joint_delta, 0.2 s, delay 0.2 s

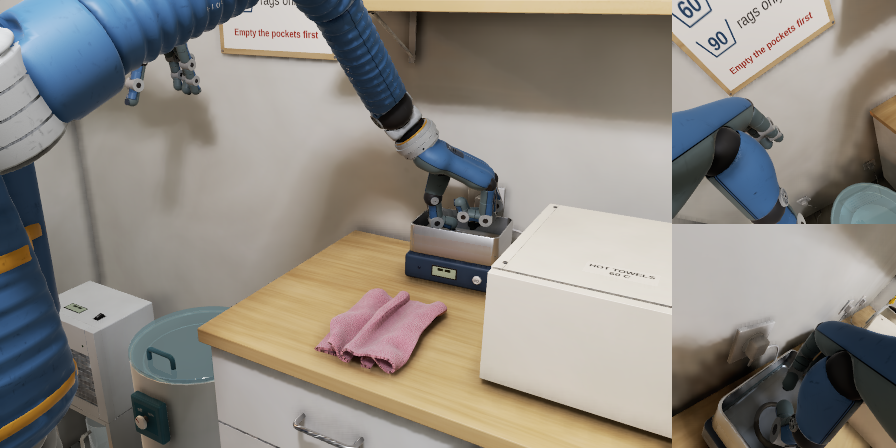R joints 115 8 2 71 110 36 -66, 879 -482 106, 11 0 -99, 45 -89 5, 7, tips 29 52 176, 32 98 179, 11 70 120, -18 65 107. L joints 141 33 45 109 90 51 -109, 705 191 373, 0 0 -100, -100 0 0, 154, tips 26 17 196, 37 -167 198, 7 -168 200, -22 -169 194. Torso joints 380. Camera -318 -928 600, 79 50 -36, 53 -85 -1

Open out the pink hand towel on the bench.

R565380340652309326889499t500500500i500500500m500500500r500500500 L499500500500498499501500
